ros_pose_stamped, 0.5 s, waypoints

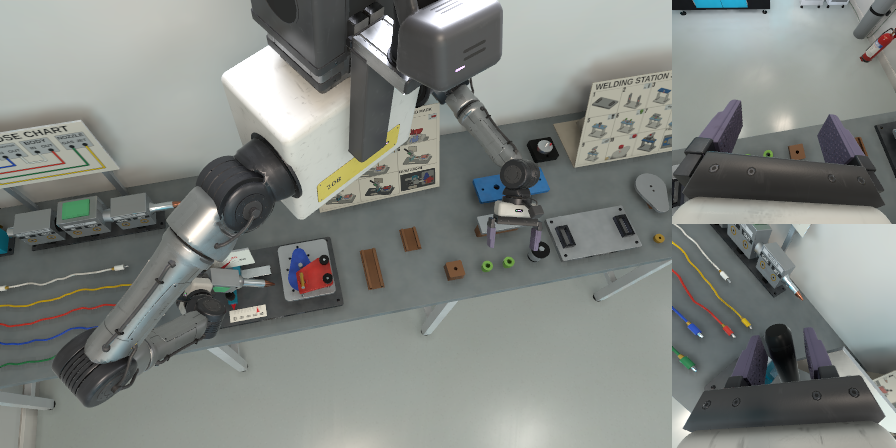R -128 -396 247, -89 9 -44, -23 75 62, 47. L 372 278 320, 59 -58 -56, -73 -69 -6, 94. Base. Camera 432 -347 1411, -33 27 -91, 65 76 -1
right_pose: {position: {x: -0.1279, y: -0.3958, z: 0.2470}, orientation: {x: 0.277, y: -0.801, z: -0.220, w: 0.482}}
right_gripper: {position: 0.0466}
left_pose: {position: {x: 0.3723, y: 0.2775, z: 0.3198}, orientation: {x: 0.807, y: -0.362, z: 0.439, w: 0.162}}
left_gripper: {position: 0.0940}
base: {forward: 0.0000, left: 0.0000, turn_left: 0.000}

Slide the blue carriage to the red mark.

right_pose: {position: {x: -0.0836, y: -0.4002, z: 0.2626}, orientation: {x: 0.271, y: -0.802, z: -0.221, w: 0.485}}
base: {forward: 0.0000, left: 0.0001, turn_left: 0.000}
